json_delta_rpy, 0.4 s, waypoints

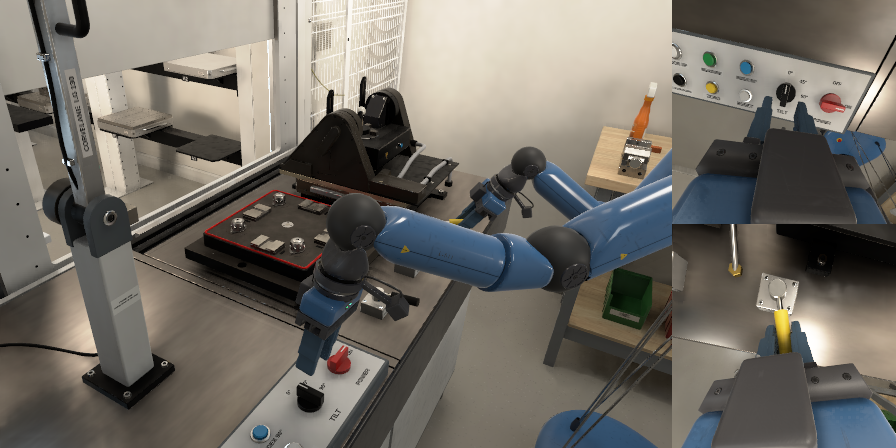R 567 8 45, 53 9 -84, 36 -92 13, 22. L 593 678 129, 17 15 -97, 1 -99 -15, 33. Camera 312 1147 653, 42 -77 -49, -87 -49 4

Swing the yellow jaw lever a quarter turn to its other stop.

{"right": {"position": {"x": 5.6, "y": -9.3, "z": 0.7}, "rotation": {"roll": -0.3, "pitch": 0.0, "yaw": 8.1}, "grip": 0.19}, "left": {"position": {"x": 0.3, "y": -0.3, "z": 0.0}}}
